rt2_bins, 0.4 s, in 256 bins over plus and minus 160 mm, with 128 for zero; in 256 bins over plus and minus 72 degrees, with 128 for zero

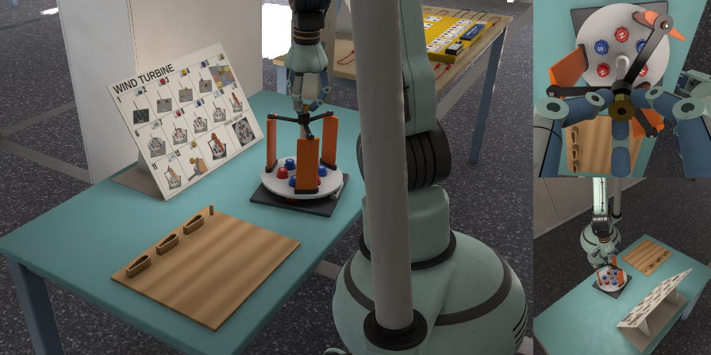R 270 -253 227, 0 0 -100, -91 41 0, 20, tips 0 -18 146, 15 8 146, -17 8 146. Base. Camera -242 794 713, 44 -75 -50, -86 -50 0

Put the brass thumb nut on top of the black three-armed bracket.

0 128 128 129 128 128 127 198 129 113 133 141 134 132 114 138 134 128 128 128
